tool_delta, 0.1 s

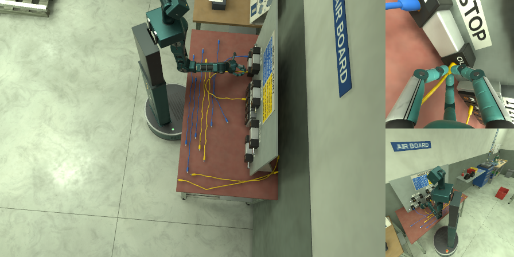R 434 2040 1100, 86 50 -5, 20 -43 -88, 8, tips 0 -12 153, 10 6 152, -11 7 153. Base. Camera 2122, 3 95 30, 100 -3 0

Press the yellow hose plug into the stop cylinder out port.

R503503505499501500499t500500498i504502500m503498497 B500500500
